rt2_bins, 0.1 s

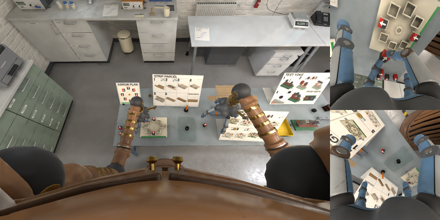R 461 -365 296, 0 0 -100, 0 100 0, 195, tips 0 -110 179, 109 0 179, 0 109 179, -109 0 179. L 512 174 106, 0 0 -100, -41 -91 0, 18, tips 0 18 178, 124 0 174, 0 -20 179, -117 0 177. Base. Head 0 63. Camera 98 -3 1105, 45 0 -89, 0 -100 0

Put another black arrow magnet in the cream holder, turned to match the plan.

0 128 128 128 128 128 128 0 128 128 128 128 128 128 128 128 128 128 128 128 127 120 128 128 128 113 251 128 128 128 128 128 128 128 128 128 128 128 128 128 128 128 128 128
